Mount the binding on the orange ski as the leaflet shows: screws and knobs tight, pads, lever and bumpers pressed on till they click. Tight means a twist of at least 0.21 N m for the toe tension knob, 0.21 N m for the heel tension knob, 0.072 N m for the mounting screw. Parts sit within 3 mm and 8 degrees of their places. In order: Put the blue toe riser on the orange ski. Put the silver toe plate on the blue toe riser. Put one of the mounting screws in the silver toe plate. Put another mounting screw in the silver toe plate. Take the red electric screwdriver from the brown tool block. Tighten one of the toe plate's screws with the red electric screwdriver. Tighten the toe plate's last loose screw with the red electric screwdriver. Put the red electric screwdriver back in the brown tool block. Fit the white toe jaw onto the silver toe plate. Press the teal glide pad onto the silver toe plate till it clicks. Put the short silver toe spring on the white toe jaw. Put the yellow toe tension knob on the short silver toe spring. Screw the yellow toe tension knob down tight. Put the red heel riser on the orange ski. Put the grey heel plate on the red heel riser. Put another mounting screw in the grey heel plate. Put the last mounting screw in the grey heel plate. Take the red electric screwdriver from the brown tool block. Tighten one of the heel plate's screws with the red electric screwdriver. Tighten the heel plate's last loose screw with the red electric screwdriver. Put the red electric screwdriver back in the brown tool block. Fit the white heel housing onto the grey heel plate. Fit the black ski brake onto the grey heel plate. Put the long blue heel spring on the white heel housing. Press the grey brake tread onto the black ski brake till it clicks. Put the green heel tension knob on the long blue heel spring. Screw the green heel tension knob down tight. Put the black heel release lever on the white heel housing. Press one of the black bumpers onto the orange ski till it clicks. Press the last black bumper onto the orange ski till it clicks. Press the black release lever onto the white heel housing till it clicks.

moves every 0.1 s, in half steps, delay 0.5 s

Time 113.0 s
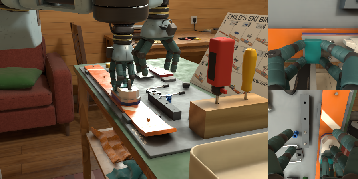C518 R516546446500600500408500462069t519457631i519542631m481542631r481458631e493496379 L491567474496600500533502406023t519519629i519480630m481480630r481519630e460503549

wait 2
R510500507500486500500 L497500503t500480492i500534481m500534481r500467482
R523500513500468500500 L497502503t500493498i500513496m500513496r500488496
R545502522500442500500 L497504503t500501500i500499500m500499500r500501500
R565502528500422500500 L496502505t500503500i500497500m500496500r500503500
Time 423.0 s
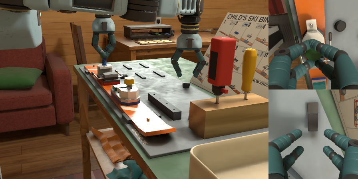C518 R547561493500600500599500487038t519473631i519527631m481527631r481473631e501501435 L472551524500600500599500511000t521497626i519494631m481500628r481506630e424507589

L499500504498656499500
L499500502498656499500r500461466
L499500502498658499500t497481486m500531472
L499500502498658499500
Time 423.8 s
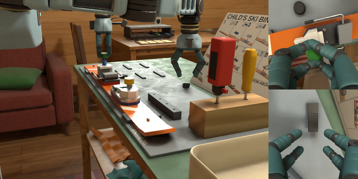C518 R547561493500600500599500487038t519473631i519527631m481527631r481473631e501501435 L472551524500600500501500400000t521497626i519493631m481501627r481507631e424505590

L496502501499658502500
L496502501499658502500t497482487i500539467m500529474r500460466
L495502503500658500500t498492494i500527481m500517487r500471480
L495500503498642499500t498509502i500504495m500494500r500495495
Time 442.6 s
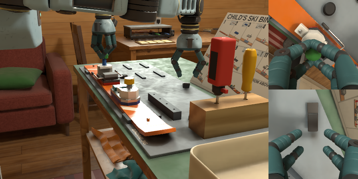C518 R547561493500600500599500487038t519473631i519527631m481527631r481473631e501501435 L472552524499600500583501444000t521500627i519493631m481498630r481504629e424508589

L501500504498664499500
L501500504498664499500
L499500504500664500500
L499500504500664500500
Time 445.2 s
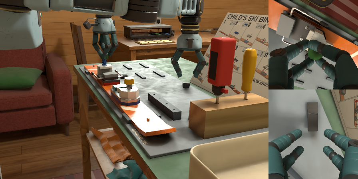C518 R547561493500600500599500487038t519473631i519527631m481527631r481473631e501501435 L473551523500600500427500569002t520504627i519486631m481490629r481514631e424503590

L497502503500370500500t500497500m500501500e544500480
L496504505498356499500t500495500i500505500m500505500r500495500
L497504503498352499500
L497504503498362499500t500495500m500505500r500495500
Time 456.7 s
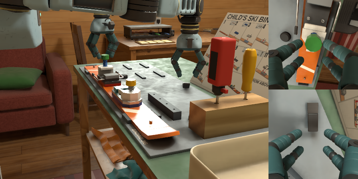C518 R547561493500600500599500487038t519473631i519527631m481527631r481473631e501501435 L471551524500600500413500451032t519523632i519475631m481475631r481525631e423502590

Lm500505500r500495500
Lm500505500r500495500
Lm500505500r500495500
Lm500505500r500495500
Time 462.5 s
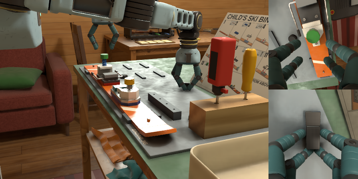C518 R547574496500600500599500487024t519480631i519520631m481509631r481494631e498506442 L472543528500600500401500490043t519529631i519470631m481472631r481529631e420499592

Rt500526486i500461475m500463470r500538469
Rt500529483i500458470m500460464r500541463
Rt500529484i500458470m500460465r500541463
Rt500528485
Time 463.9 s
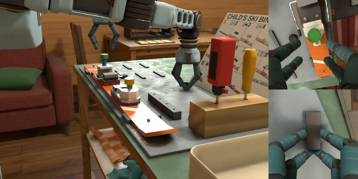C518 R547573496500600500599500487017t519484629i519517630m481505630r481496631e498506441 L473543529500600500401500490043t519530631i519470631m481471631r481529631e420499592

R340506518499616502500 L516592517
R359508516499602502500 L504564507
R387512514499582502500 L499538504
R424518510499556502500
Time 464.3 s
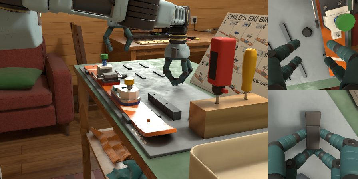C518 R536570498501600500590500457017t519484629i519517630m481505630r481496631e501505435 L487549538499600499400499491045t518531631i519469631m481469631r481531631e423500590

R453524509499532502500
R477520506499516502500t500527486i500457469
hold
R497508503499502502500
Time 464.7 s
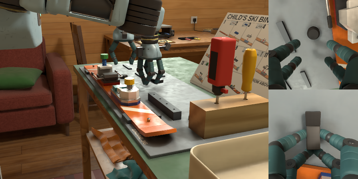C518 R512570500501600500552500414017t519484629i519517630m481505630r481496631e501508430 L490562541499600500400499491046t518531631i519469631m481469631r481531631e425505589

hold
hold
hold
Rt500521490i500465479m500467476r500533475
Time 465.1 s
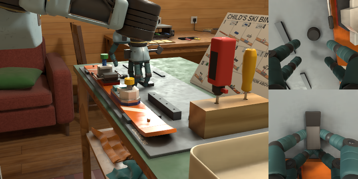C518 R505573501501600500534500406017t519484629i519516630m481505630r481496631e500511430 L490563541500600500400500492046t518531631i519469631m481469631r481531631e424506589

Rt500507498i500487495m500488494r500513494
Rt500499500i500501500m500501500r500499500
Rt500497500i500503500m500503500r500497500
Rt500495500i500505500m500505500r500495500
Rt500489501i500510500m500516500r500481500
Rt500490501m500516500r500482500
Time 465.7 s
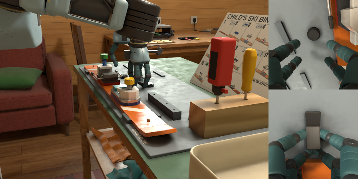C518 R505574501500600500534500406017t519483629i519517631m481505630r481496631e500511430 L490563541500600500400500491046t518531631i519469631m481469631r481531631e424506589

Rt500496501i500503500
Rt500502500
hold
hold
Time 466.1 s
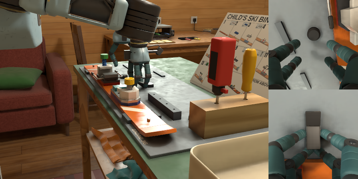C518 R505574501500600500534500406024t519480630i519520631m481509631r481493631e500511430 L490563541500600500400500491046t518531631i519469631m481469631r481531631e424506589

hold
hold
hold
R499498502
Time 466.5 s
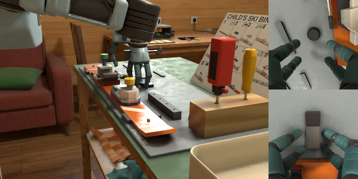C518 R505574501500600500534500406038t519473631i519526631m481524631r481476631e500511430 L490563541500600500400500491046t518531631i519469631m481469631r481531631e424506589

R500478500
R505456491500494500500t500497500i500503500m500504500r500497500 L498500501t500496500i500504500m500504500r500496500
R519442464500478500500 L501484498500494500500t500492499i500512498m500512498r500488498
R537440434500460500500m500503500 L505470489500482500500t500496500i500503500m500504500r500497500
R556456400500444500500 L518470468500452500500t500490498i500516496m500516496r500484496
R568474379500432500500 L531484445500422500500t500501501i500497501m500497501r500503501
R574490366498424499500 L543500427500396500500e600506434
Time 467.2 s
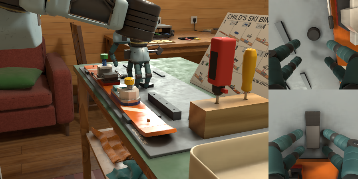C518 R505572501500600500534500406035t519475631i519525631m481525631r481475631e501510430 L490563541500600500400500491046t518531631i519469631m481469631r481531631e424506589

R576498360498420499500 L548508418498384499500
R577502358498420501500 L548512416498378499500
R575502358498420501500 L547514414499376498500
R577502358498420499500 L548514412501374498500
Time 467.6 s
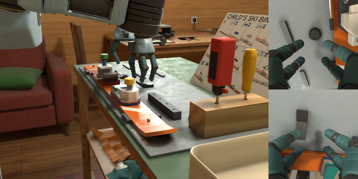C518 R510564493500600501549500413040t519472631i519528631m481528631r481472631e503506421 L491559539500600500402500483032t518525630i519477630m481477630r481523630e426505588

R575502358498420499500 L550516413501374498500
R573502363498422499500 L547516416501376498500
R568502372498428499500 L545514422501384498500
R554502397498440499500 L535512433499404498500
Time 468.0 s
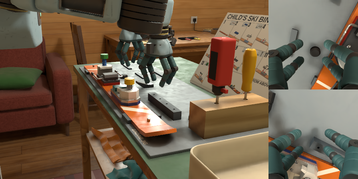C518 R521563471500600501580500440041t519472631i519528631m481528631r481472631e502503402 L499559527499600500427500432036t518526631i519474631m481474631r481526631e437507581

R540502422498456499500 L526508449499426498500
R522502455498472499500 L515506471499454498500
R511500478 L506504487
hold
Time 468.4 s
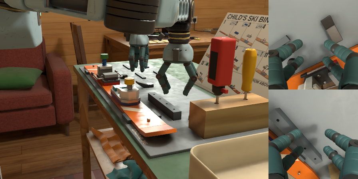C518 R535563446500600501599500483041t519472631i519528631m481528631r481472631e495501384 L508562512499600501493501400037t518526631i519473631m481473631r481526631e449510567

hold
hold
hold
hold
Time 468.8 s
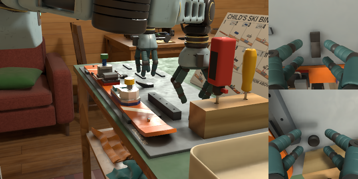C518 R541563434500600500600500506041t519472631i519528631m481528631r481472631e492500379 L512563504499600500530500405037t518526631i519473631m481473631r481527631e453511561

hold
R494500505
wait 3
L496518505
L494534506
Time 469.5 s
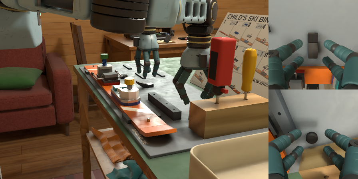C518 R542563433500600500600500508041t519472631i519528631m481528631r481472631e492500379 L512563504500600500534500406037t518526631i519473631m481473631r481527631e453511561

L494550506
L494556505
L497552503
L497544503
L495530503
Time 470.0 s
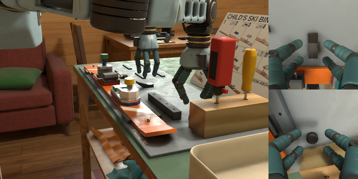C518 R541563433500600500600500508041t519472631i519528631m481528631r481472631e492500379 L512564504500600500534500406037t518526631i519473631m481473631r481527631e453512561

hold
hold
Lt500494500i500506500m500506500r500494500
Lt500488500i500512500m500512500r500488500
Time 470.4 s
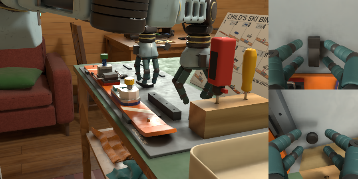C518 R541563433500600500600500508041t519472631i519528631m481528631r481472631e492500379 L512572504500600500534500406037t518526631i519473631m481473631r481527631e452515560

Lt500487500i500512500m500512500r500488500
L497504503t500494498i500509498m500508498r500491498
Lt500483492i500526488m500525488r500475488
Lt500473484i500540474m500539475r500461474
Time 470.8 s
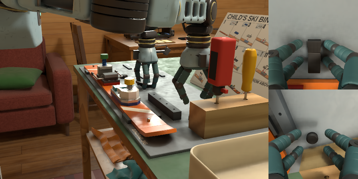C518 R541563433500600500600500508041t519472631i519528631m481528631r481472631e492500379 L512574504500600500534500406037t518526631i519473631m481473631r481526631e452516560

Lt500471483i500542470m500542471r500458470
Li500542470
Lt501473485i500543469m500542470
hold
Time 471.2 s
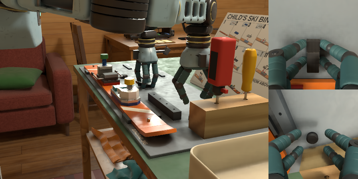C518 R541563433500600500600500508041t519472631i519528631m481528631r481472631e492500379 L512574504500600500534500406020t518518632i519481632m481481632r481518632e452516560

hold
hold
L498484501
L497462503
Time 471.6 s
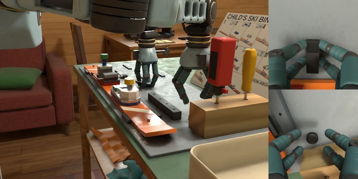C518 R541563433500600500600500508041t519472631i519528631m481528631r481472631e492500379 L512574504500600500534500406017t518516629i519483631m481483631r481516630e452516560

L497426503
L496394505
L489372507500506500500
L479368513500518500500
L446396534499554502500
L412432557499590502500
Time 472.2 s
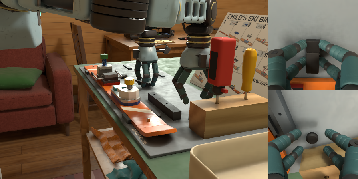C518 R541563433500600500600500508041t519472631i519528631m481528631r481472631e492500379 L512572504500600500534500406017t519516629i519483631m481483630r481516630e452515560

L385464576499620502500
L369480586501636502500
L364486588501642502500
L362488588501644502500
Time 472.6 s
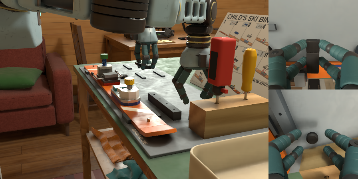C518 R541563433500600500600500508041t519472631i519528631m481528631r481472631e492500379 L511552505501600500529500404017t519516629i519483631m481483630r481516630e452506565

L367490585501640504500
L377498580501628504500
L409530560501596504500
L442562539499560504500
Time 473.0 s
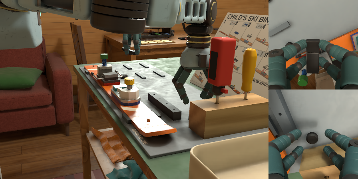C518 R541563433500600500600500508041t519472631i519528631m481528631r481472631e492500379 L497545514501600500478500402017t519516629i519483631m481483630r481516630e443504576

R497502503 L471582520499530504500t499474486i500543468
L486582510
L491572508t499474486i500543469
hold
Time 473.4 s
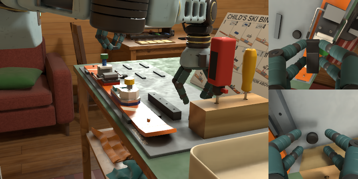C518 R541563433500600500600500508041t519472631i519528631m481528631r481472631e492500379 L475543528501600500414501449017t519516629i519483631m481483630r481516630e420502592

R500500506 L502504507502500501500t500477489r500461472
R501500504
hold
hold
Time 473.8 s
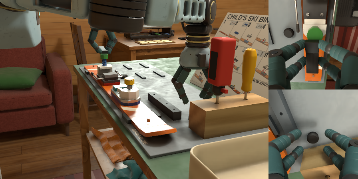C518 R541563433500600500600500508041t519472631i519528631m481528631r481472631e492500379 L470549530502600499406501466016t519513626i519481631m481482631r481515630e416503593

hold
L497504503
hold
L497502503
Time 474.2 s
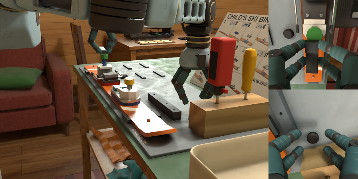C518 R541563433500600500600500508041t519472631i519528631m481528631r481472631e492500379 L470549531502600497406501466016t519514627i519481631m481482631r481515629e414503593

L494494505t499474487i500544470m500542471
L493488510
L488488526502500501500
L481496540
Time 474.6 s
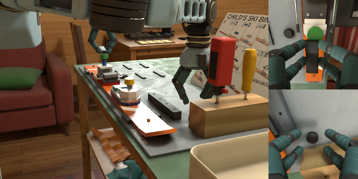C518 R541563433500600500600500508041t519472631i519528631m481528631r481472631e492500379 L471548531502600498406501466017t519514627i519481631m481482631r481515629e415503593

L477504554501500502500
L474514557501500502500
L479530548501500502500
L486546533
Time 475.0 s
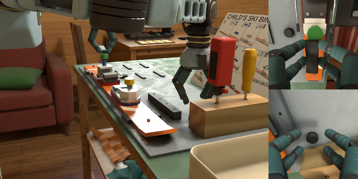C518 R541563433500600500600500508041t519472631i519528631m481528631r481472631e492500379 L470547531502600499406501466017t519514628i519481631m481482631r481515629e415503593

L492556519
L495558509
L494544505
hold
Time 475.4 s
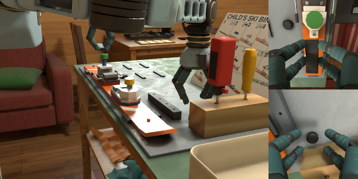C518 R541563433500600500600500508041t519472631i519528631m481528631r481472631e492500379 L467547538501600500406501466017t518514628i519481631m481482631r481515629e407501595

hold
hold
Lt500474485r500461473
L499504504
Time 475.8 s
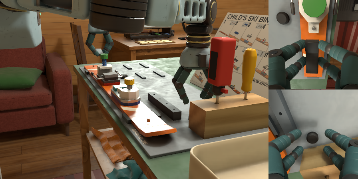C518 R541563433500600500600500508041t519472631i519528631m481528631r481472631e492500379 L466555541500600500406500466017t518514628i519481631m481482631r481515629e405503595

L499504502
L501506490501502496500
L503506478502504492500
L505508470503506490500
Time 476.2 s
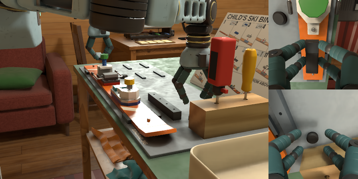C518 R541563433500600500600500508041t519472631i519528631m481528631r481472631e492500379 L466557541500600500406500466017t518514628i519481631m481482631r481515629e404503595

L506508468503506489500
L504510478
L502512488
L499514498
L498516501
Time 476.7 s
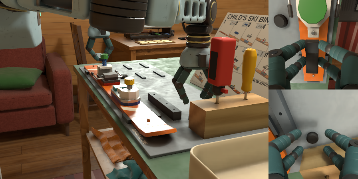C518 R541563433500600500600500508041t519472631i519528631m481528631r481472631e492500379 L467557539502600501405503467016t518514628i519481631m481482631r481515629e406504595

L497518503500500500500
L497518503
L497514503t501473484i499543471
L497510503
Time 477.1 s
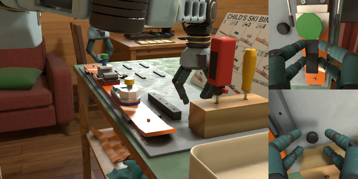C518 R541563433500600500600500508041t519472631i519528631m481528631r481472631e492500379 L468558535506600503405507469016t518514628i519481631m481482631r481515629e408505594

hold
hold
L497508503
L497512503
